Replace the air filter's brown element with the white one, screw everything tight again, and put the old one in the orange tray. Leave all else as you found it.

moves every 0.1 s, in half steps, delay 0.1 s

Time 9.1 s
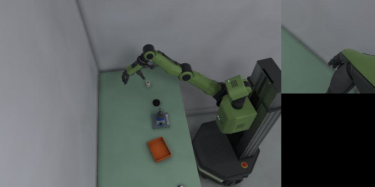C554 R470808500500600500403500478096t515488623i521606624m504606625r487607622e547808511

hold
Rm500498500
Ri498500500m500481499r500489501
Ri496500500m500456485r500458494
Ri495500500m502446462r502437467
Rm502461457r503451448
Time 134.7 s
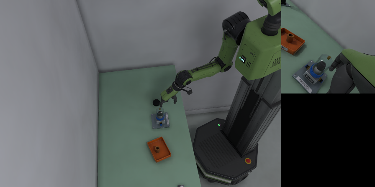C554 R521838472499600500406499467047t515501624i514584626m507544574r490540566e607801517

R500502456500486500500i502502500
R483502463i501505500
R472500473500496500500i500509500
R462498484500500500500i499512500
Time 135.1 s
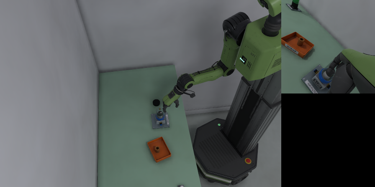C554 R520838463500600500409500459045t515501624i518578626m507544574r490540566e605802510

R457500495500506500500i498516499
R458500514500510500500i496517498
R467500530500512500500i495512498
R482500540500514500500i495505498
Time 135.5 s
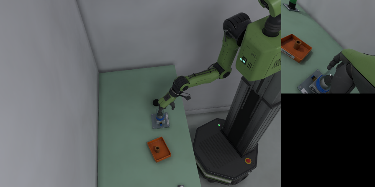C554 R514838463500600500407500462054t515501624i518597625m507544574r490540566e598802510

R499498540500514500500i496499499
R513500538500510500500i497495500
R524500533i498492502
R536500523i500489503
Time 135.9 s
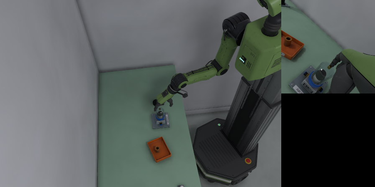C554 R514838471500600500405500470057t515501624i512604622m507544574r490540566e600801516

R542498509500496500500i502486503
R543500492500490500500i504483504
R539500470500486500500i505480504
R526502451500484500500i505486502
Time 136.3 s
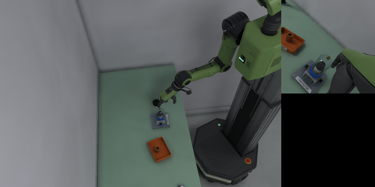C554 R520838473500600500405500468052t515501624i511592625m507544574r490540566e606801518

R505502443502484499500i504495501
R485504454i503501500
R471502471499494498500i502505500
R465500487500500500500i501509500
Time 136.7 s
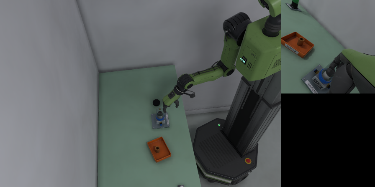C554 R521838463500600500409500460045t515501624i517578626m507544574r490540566e604802510

R462500498500504500500i499514499
R462500513500510500500i498516499
R466500528500512500500i497515498
R478500541500514500500i496507499
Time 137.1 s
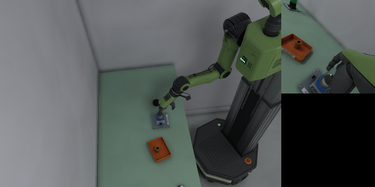C554 R514838462500600500407501462052t515501624i520594626m507544574r490540566e598802510

R496500545498514501500i495501499
R512500544501512502500i496497500
R524498543501510502500i495492501
R542498538i497488502
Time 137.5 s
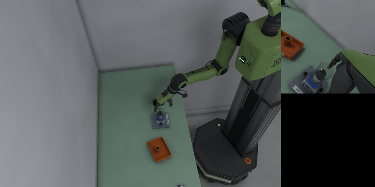C554 R513839470500600500405500470057t515501624i515604623m507544574r490540566e600801517

R556500524500498500500i499487502
R559500496500490500500i501489502
R548500470500482500500i502497501
R523500450502480499500i502501500
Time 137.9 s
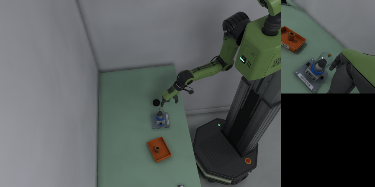C554 R524838473500600499406499467050t515501624i513589625m507544574r490540566e610800519

R500502440500482500500
R472502445499488498500i501502500
R453500459
R445498480500502500500
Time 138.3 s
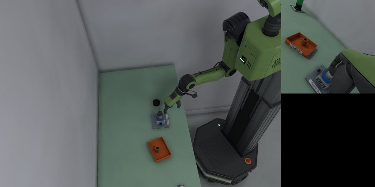C554 R522839462500600500410500456051t515501624i515592625m507544574r490540566e605802508

R449500504500510500500
R465500524500514500500
R481498534498514501500
R491500542501514502500
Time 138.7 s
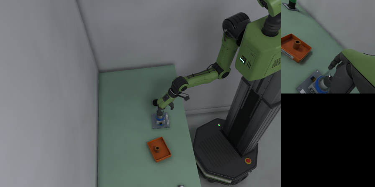C554 R513839463500600500407500464054t515501624i517596625m507544574r490540566e598802510

R497500540500512500500
R490500530500510500500i497491501
R480500512i498489501
R474502482500498500500i499491501
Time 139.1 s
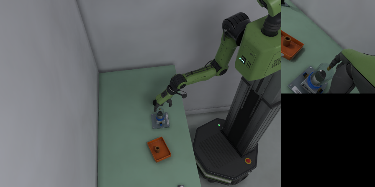C554 R510839469500600500405500470053t515501624i514594625m507544574r490540566e595801514

R477504461500492500500i500497500
R485502467500492500500i501502500
R494500485i501503500
Ri501503500
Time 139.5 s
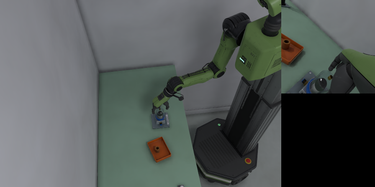C554 R506839463500600500406500466050t515501624i515590625m507544574r490540566e592801508

R502500501
Ri500501500
hold
R515500496500496500500
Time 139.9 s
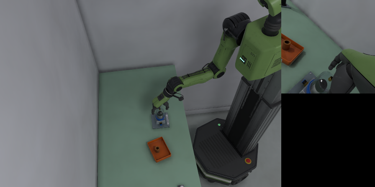C554 R507839463500600500406500466052t515501624i515592625m507544574r490540566e592801508

R541496491500490500500
R546496500
R522496519500502500500
R500500531500510500500
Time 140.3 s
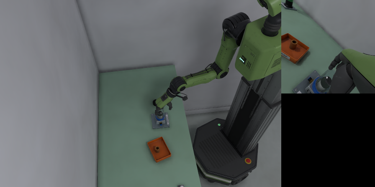C554 R513839463500600500408500462054t515501624i516596625m507544574r490540566e598802509

R496502538500512500500i498494501
R506500542500512500500i498491501
R519500545500512500500i498488501
R536500540i499486502
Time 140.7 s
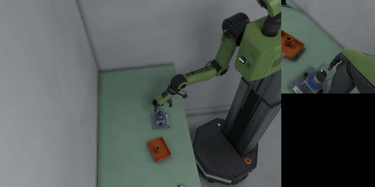C554 R513839470500600500405500469056t515501624i514600624m507544574r490540566e599801516

R552500529i501486502
R558500509500494500500i502489501
R552500479500486500500i501500500
R536500457500480500500i501505500
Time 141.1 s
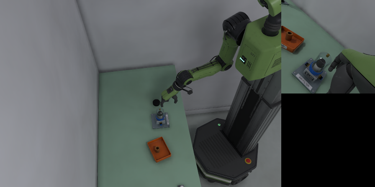C554 R523839474500600500405500469048t515501624i514585626m507544574r490540566e609800520

R513500442500480500500i500506500
R486502442500484500500i500504500
R460500447500490500500
R447500467499498498500
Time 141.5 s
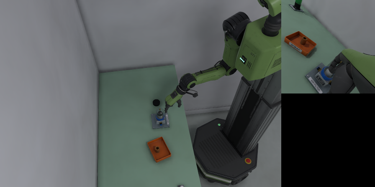C554 R522839462499600500410499456052t515501624i515592626m507544574r490540566e607802509

R444500493499506498500
R457500516500512500500
R473500530500514500500
R486500539500514500500
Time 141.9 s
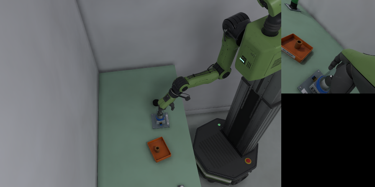C554 R514839462500600500408500461052t515501624i516594626m507544574r490540566e598802509

R495500543500514500500i498496500
R494500537500512500500i497493500
R482500526500510500500i497489501
R476502503500502500500i498488501
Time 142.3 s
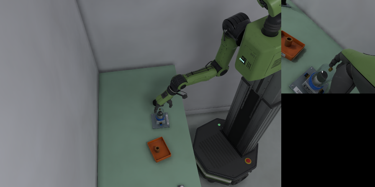C554 R511839468500600500405500469054t515501624i515597624m507544574r490540566e596801514

R475504470500494500500i499492501
R480504460500490500500i500501500
R489502476i501504500
R498500494
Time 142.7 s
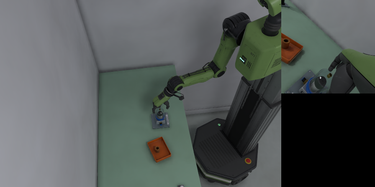C554 R507840463500600500406500466050t515501624i514589625m507544574r490540566e592801508

hold
hold
hold
Rt500504500i500496500
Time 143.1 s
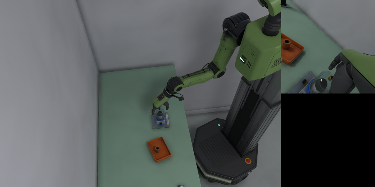C554 R507840463500600500406500466051t515501624i515592625m507544574r490540566e592801508

Rt500505500i500495500
Ri500495500
Rt500504500i500495500
Rt500504500i500495500
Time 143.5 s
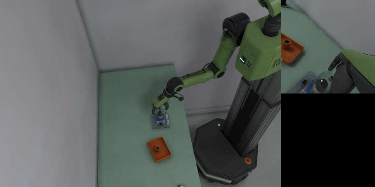C554 R507840463500600500406500466044t515506624i515586625m507544574r490540566e592801508

Rt500504500i500495500
Rt500504500i500495500
Rt500504500i500495500
Rt500504500i500495500
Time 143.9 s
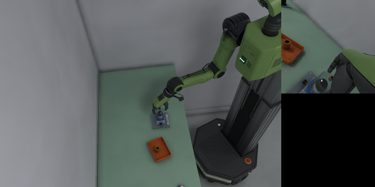C554 R507840463500600500406500466036t515511624i515580625m507544574r490540566e592801508

Rt500504500i500495500
Rt500504500i499500500
Rt500504500i500501500
Rt500504500
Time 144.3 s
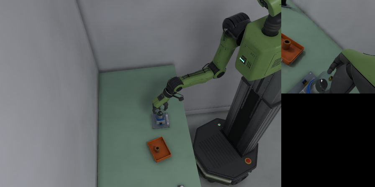C554 R507840463500600500406500466030t515515624i515578625m507544574r490540566e592801508

Rt500503500i500495500
Rt501506499i501491499m500500498r500501498
Rt501511498i502487498m500500497r500500497
Ri501488498m500500497r500500497
Rt501512498i501488498m500500497r500500497
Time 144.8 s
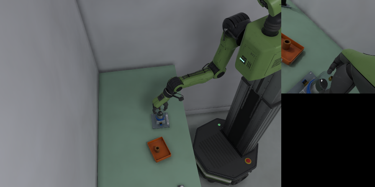C554 R507840463500600500406500466028t515517624i516576625m507544571r490540564e592801508

Rm500500497r500500497
Rm500500497r500500497
Rm500500497r500500497
hold
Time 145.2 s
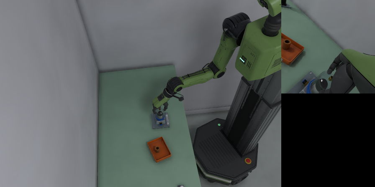C554 R507840463500600500406500466028t515517624i515576625m507544568r490540560e592801508

Rm500500497r500501498
hold
hold
Rt500511498m500501498r500501499
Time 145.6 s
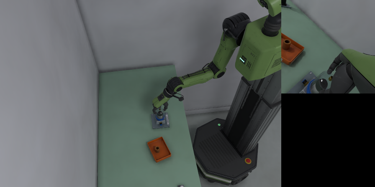C554 R507840463500600500406500466028t515517624i515576625m507544563r490542557e592801508

hold
hold
Rr500501499
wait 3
Rt500506499i500494499m500500501r500500501
Rt500496500i500504500m500500502r500499502
Rt498496500i502505500m500500503r500499503
Rt492497500i509503500
Rt484502500i515498500m500500502r500500502
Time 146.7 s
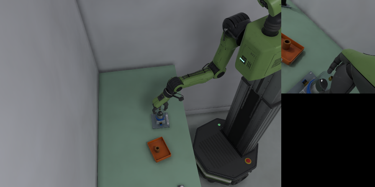C554 R507840463500600500406500466033t514514624i517580625m507545565r490542558e592801508

Rt481507500i517493500m500500502
Rt487509500i512492500r500500502
Rt497510500i504491499m500500502
Rt505513500i496488498
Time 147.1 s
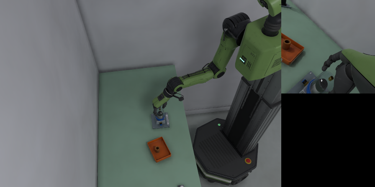C554 R507840463500600500406500466023t494520624i536573625m507545567r490542560e592801508

Rt509514500i493486498
Rt511510500i494490498
Rt511509500i493491498
Rt512508500i492491498
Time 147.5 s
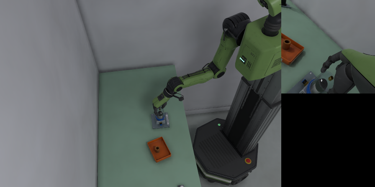C554 R507840463500600500406500466018t497523624i533569625m507545569r490542561e592801508

Rt514508499i491492498m500500501r500500501
Rt516508499i490492498
Rt518509498i490492497
Rt518510498i490491497
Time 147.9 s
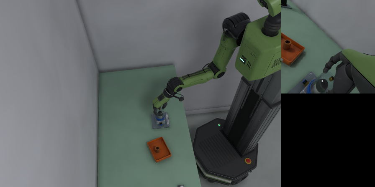C554 R507840463500600500406500465024t501520623i525572625m507545569r490542562e593801508

Rt518511499i491490498
Rt517512498
Rt512498501i494502500
Rt512495501i496505500
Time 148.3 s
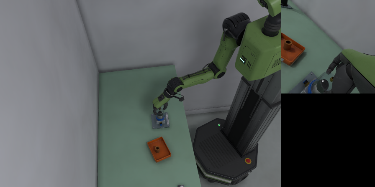C554 R507840462500600500406500465028t510517624i516575626m507545569r490542562e593801508

Rt507496500i497505499
Rt496497500i505503500
Rt486500500i514499500
Rt480505500i520495500
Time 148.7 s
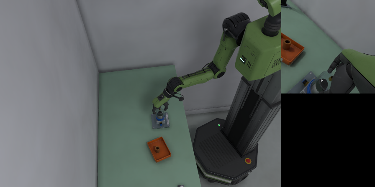C554 R507840463500600500406500466034t511513624i520580625m507545569r490542562e592801508

Rt481508500i517493500
Rt491510500i508491500
Rt502512500i498489499
Rt508515500i493486498
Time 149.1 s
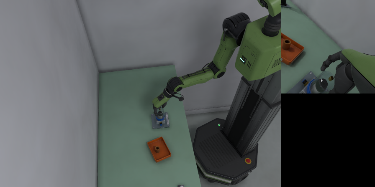C554 R507840463500600500406500466019t495523624i535569625m507545569r490542562e592801508

Rt511510500i493489498
Rt511509500i494490498
Rt512508500i493491498
Rt513508499i491492497
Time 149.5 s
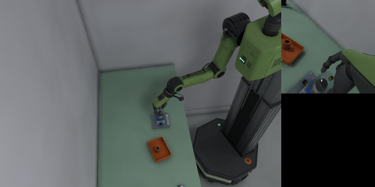C554 R507840463500600500406500465018t497524624i533569625m507545569r490542562e593801508

Rt516508499i490492497
Rt518508499i489492497
Rt520508499i489492498
Rt522509499i490491498
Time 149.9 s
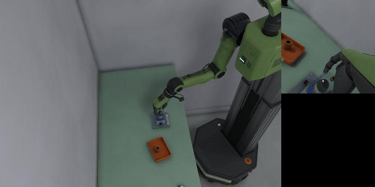C554 R507840462500600500407500464022t496521622i524572625m507545569r490542562e593801508

Rt523510499i492490498
Rt514512499i495491498
Rt507506499i496496499
Rt505497500i495505500
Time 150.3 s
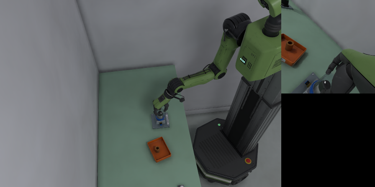C554 R508840461500600500407500464025t513519624i518573625m507545569r490542562e593801507

Rt505494500i495508500
hold
Rt499496500i500503500
Ri501501500
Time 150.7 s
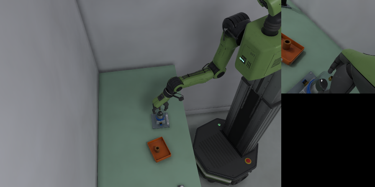C554 R507840463500600500406500466034t518513624i513580625m507545569r490542562e592801508

Rt498499500i502500500
R500500500t500501500i499500500
Rt499501501i500501500m500499504r500499502
Rt499500501m500499505r500498504
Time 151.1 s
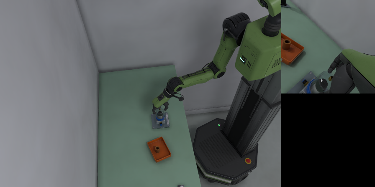C554 R507840463500600500406500466035t516513624i514581625m507544570r490542562e592801508

Rt499499501i501501500
Rt499491500i501509500
Rt499486500i500514500
Ri500512500
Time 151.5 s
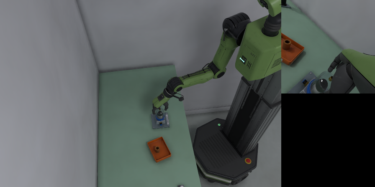C554 R507840463500600500406500466051t515502625i515593626m507544574r490540566e592801508

R501500502t500493500
hold
hold
R500486500
R500466500500502500500
